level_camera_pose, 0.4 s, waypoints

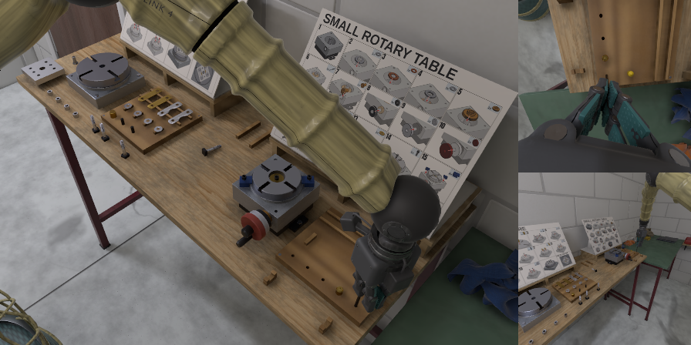R 183 696 404, -2 100 5, 92 0 38, 4. Base. Camera 1650, 0 71 70, 100 0 0
R546674351498600505592500538004 B500500500

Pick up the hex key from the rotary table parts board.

R545672352500600501592500539000
